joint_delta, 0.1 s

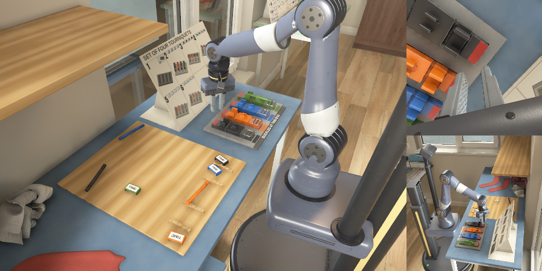R joints 17 20 95 -1 65 30, 432 -118 81, 0 -1 -100, 73 68 -1, 21. Torso joints 325. Base. Camera 138 769 698, 28 -73 -63, -93 -37 0

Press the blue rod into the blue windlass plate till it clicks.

R421535456507509707500 B500500500
